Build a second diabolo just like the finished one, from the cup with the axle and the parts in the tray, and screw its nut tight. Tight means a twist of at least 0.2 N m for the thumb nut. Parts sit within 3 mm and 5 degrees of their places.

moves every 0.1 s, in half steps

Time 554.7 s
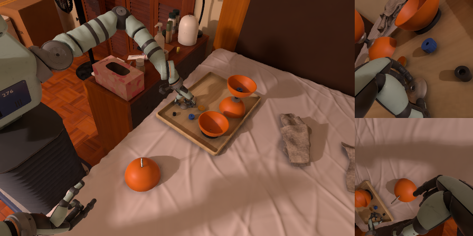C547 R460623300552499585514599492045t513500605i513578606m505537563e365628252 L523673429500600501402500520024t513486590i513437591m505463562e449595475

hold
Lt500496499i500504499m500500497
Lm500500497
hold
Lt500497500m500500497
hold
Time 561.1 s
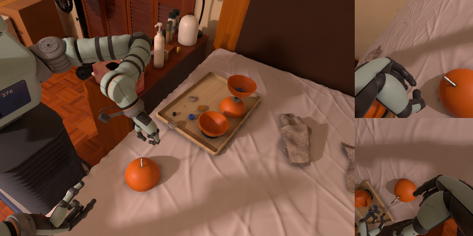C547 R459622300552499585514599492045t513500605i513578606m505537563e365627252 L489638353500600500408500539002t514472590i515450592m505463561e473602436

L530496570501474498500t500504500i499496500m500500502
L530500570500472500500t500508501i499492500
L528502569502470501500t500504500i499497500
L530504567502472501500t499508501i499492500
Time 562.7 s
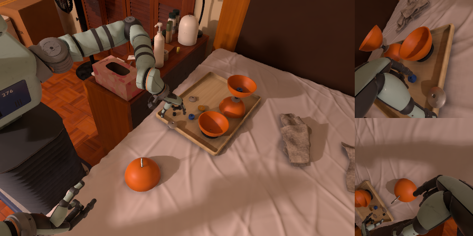C547 R460623300552499585514599492045t513500605i513578606m505537563e365627252 L509652396500600500403500477056t513506604i513413604m505463563e462599461

Lt500506499
hold
hold
L497496497
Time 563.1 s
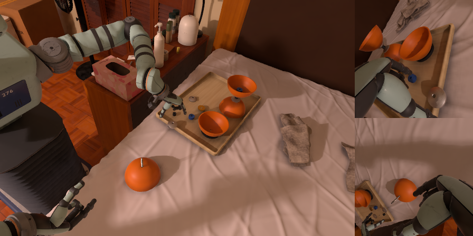C547 R460623300552499585514599492045t513500605i513578606m505537563e365627252 L509652396500600501403500477060t513510603i513411604m505463563e462599461

hold
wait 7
Li501500500m500500503
Li503500500m499498517
Li504500500m498481535
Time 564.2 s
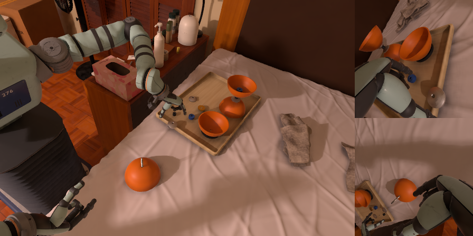C547 R460623300552499585514599492045t513500605i513578606m505537563e365627252 L509652395500600501403500477060t513510603i514412604m505464572e462599461

Li504499500m498454538
Lm499454526
Lm500463509
Lm500482500
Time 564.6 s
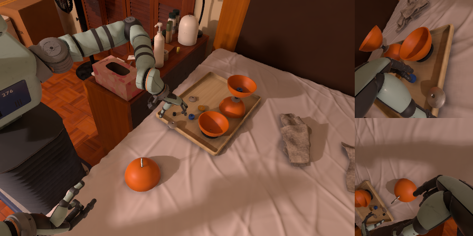C547 R460623300552499585514599492045t513500605i513578606m505537563e365627252 L509652395500600501403500477081t513510603i517410604m503419606e462599461

hold
Lm500497500
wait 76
L499500502t500498501i500502501m500502500
L500506500t500494502i500506502m500503500
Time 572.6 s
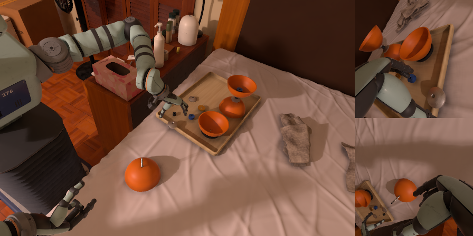C547 R460623300552499585514599492045t513500605i513578606m505537563e365627252 L509652395500600501403500477081t513510603i517410604m503411605e462599461

L500510500m500505500
L498512499t500495501m500501500
L498516499t500492501i500505501m500501500
L499518502t500496500i500504500m500504500
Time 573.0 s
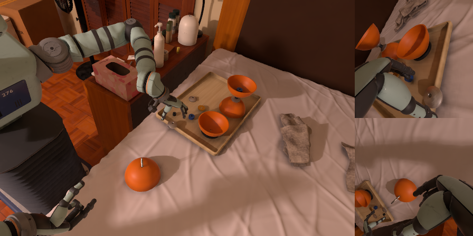C547 R460623300552499585514599492045t513500605i513578606m505537563e365627252 L509656395500600501403500477077t513504605i517416606m503414605e463601461

L499520502t500492500i500509500m500511500
L499520502t500493499i500509499m500512500
L497522500t500501500i500499500m500501500
L497520500t500495500i500502500m500501500
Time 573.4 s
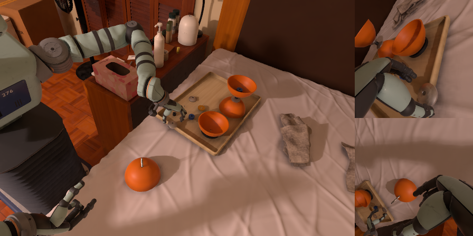C547 R460623300552499585514599492045t513500605i513578606m505537563e365627252 L510661395500600501403500477058t513496605i517426606m503424605e463603460

L498516499t500498500i500502500m500504500
L498514499i500503500m500503500
L497512500t500495500i500503500m500503500
L499506502t500500499m500502500
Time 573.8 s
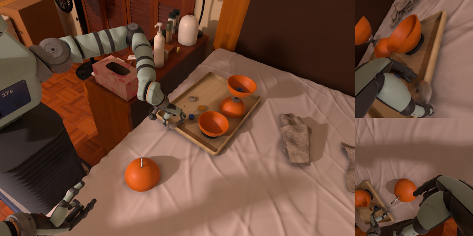C547 R460623300552499585514599492045t513500605i513578606m505537562e365627252 L510666395500600501403500477055t513494605i517427606m503426605e464605460

L500500500t500498500i500501500
Lt500502500
hold
L497496500
hold
L499498502
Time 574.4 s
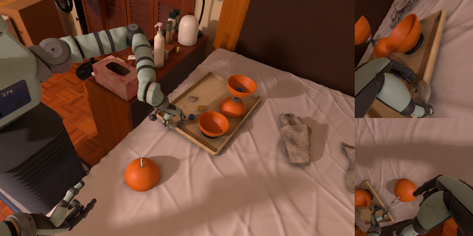C547 R460623300552499585514599492045t513500605i513578606m505537563e365627252 L510666395500600501403500477053t513494605i517428606m503428605e464605460

Lt500499500i500501500m500503500
L497498500t500497500i500503500m500505500
Lm500505500
Lt500496500i500503500m500505500
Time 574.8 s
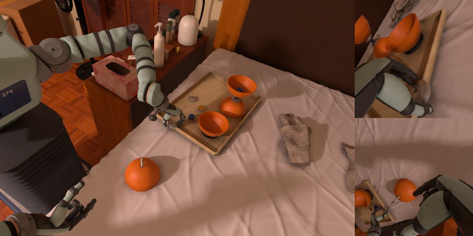C547 R460623300552499585514599492045t513500605i513578606m505537563e365627252 L510667395500600501403500477047t513491605i517430606m503432605e464605460

Li500504500m500505500
Lt500496500m500505500
Lt500496500i501505500m500505500
Lt500496500i501506500m500505500
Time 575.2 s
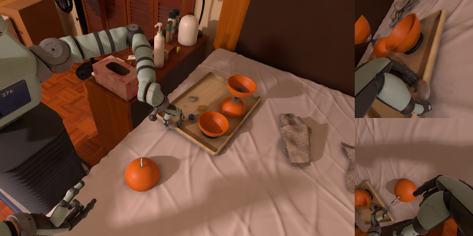C547 R460623300552499585514599492045t513500605i513578606m505537563e365627252 L510667395500600501403500477039t513488605i518435606m503437606e464605460

Lt500501500i500506500m500501500
Li500507500
Lt500497499i500503499m500502499
Lt500491499i500504499m500503499
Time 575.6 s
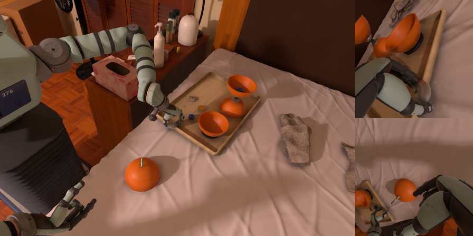C547 R460623300552499585514599492045t513500605i513578606m505537563e365627252 L510667395500600501403500477038t513489605i518439606m503439605e464605460

Li500502499
Lt500493500
Lt500493499i500503499
hold
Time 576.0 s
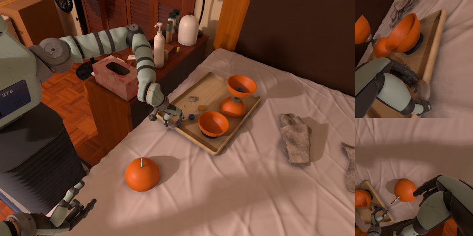C547 R460623300552499585514599492045t513500605i513578606m505537563e365627252 L510667395500600501403500477037t513488605i518438605m503439605e464605460

L497492500i499504499
L499488502
L499486502
L499486502
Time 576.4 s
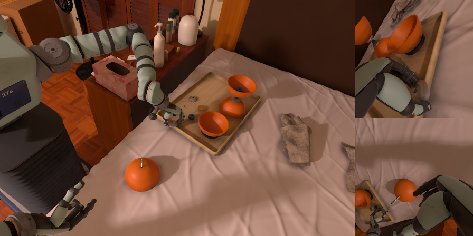C547 R460623300552499585514599492045t513500605i513578606m505537563e365627252 L510665395500600501403500477036t513488604i517438605m503439605e464605460

L497490500
L497494500t501493499
Lm500503499
Lt500492499i500505499
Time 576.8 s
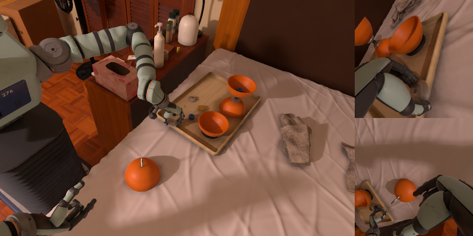C547 R460623300552499585514599492045t513500605i513578606m505537563e365627252 L510664395500600501403500477036t513488604i517438605m503439605e464604460

L497494500
L494486495500504500500
L491476489500506500500
L487464481500510500500
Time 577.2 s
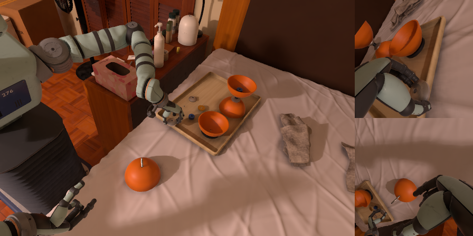C547 R460623300552499585514599492045t513500605i513578606m505537563e365627252 L509661394500600501402500480036t513488604i518439605m503439605e463603460

L485454474500514500500t500491499
L482452466500516500500
L478456458500516500500
L476460454500518500500
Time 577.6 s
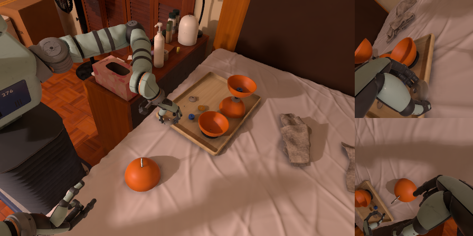C547 R459622300552499585514599492045t513500605i513578606m505537563e365627252 L505653387500600501400500491036t513487604i518439605m503439605e465601458

L476464448500520500500
L474468444500522500500
L474468441497520500500e518496460
L472470437497520500500
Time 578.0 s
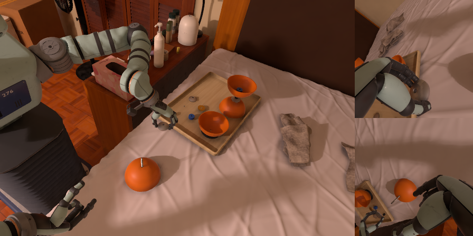C547 R460623300552499585514599492045t513500605i513578606m505537563e365627252 L500646374500600500400500506036t513487604i518439605m503439605e468600451

L473472435500520500500
L472474434500520500500
L472478434500520500500
L471482436500522500500
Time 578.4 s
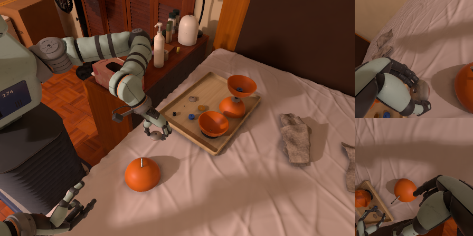C547 R460623300552499585514599492045t513500605i513578606m505537563e365628252 L494641360500600501402500522036t513487604i518439605m503439605e472601440

L469482437498522499500
L471484441497520500500
L472488447499520502500
L475502455500516500500
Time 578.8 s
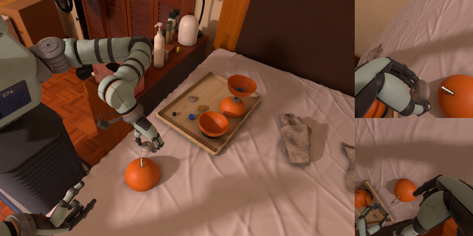C547 R459623300552499585514599492045t513500605i513578606m505537563e365627252 L488639345500600501408499539036t513487604i518439605m503439605e474601430

L477512465498512499500
L482518474498510499500
L487520484500508500500
L492512494
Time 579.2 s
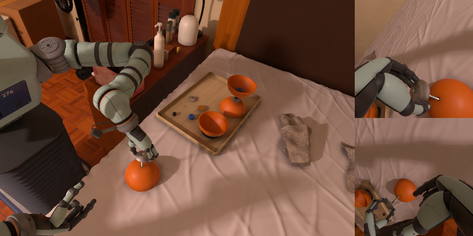C547 R459623300552499585514599492045t513500605i513578606m505537563e365628252 L485643340500600501411499545036t513487604i518439605m503439605e475605425

hold
L499496502
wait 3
L496498502
L495500503
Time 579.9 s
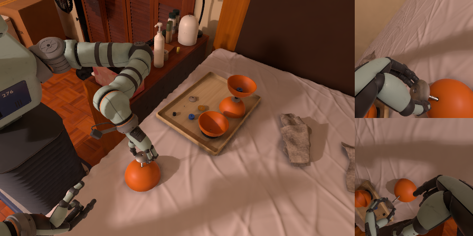C547 R459623300552499585514599492045t513500605i513578606m505537563e365628252 L484643340500600501411500545036t513487604i518439605m503439605e475605424

L497502503
L499502502
hold
hold
